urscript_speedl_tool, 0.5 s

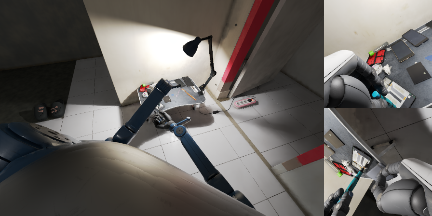R -44 752 625, -62 -38 69, -25 93 28, 0, tips 46 111 135, 41 156 173, 7 57 91, -14 54 83, -31 53 78. L -26 731 706, 2 100 6, 44 4 -90, 4, tips 21 -55 177, 34 -80 178, 9 -81 177, -14 -61 79, -32 -60 72. Camera 1115, 0 76 65, 100 0 0

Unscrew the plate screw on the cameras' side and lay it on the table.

speedl(in_tool([0.000, 0.000, 0.000, 0.00, 0.00, 0.00]), a=5) # right
rq_move(255) # right
set_thumb([0.000, 0.000, 0.000]) # right
set_index([0.000, 0.000, 0.000]) # right
set_middle([0.000, 0.000, 0.000]) # right
set_ring([0.000, 0.000, 0.000]) # right
set_little([0.000, 0.000, 0.000]) # right
speedl(in_tool([0.005, -0.002, 0.002, 0.03, -0.05, -1.00]), a=5) # left
rq_move(255) # left
set_thumb([0.000, 0.000, 0.000]) # left
set_index([0.000, 0.000, 0.000]) # left
set_middle([0.000, 0.000, 0.000]) # left
set_ring([0.000, 0.000, 0.000]) # left
set_little([0.000, 0.000, 0.000]) # left
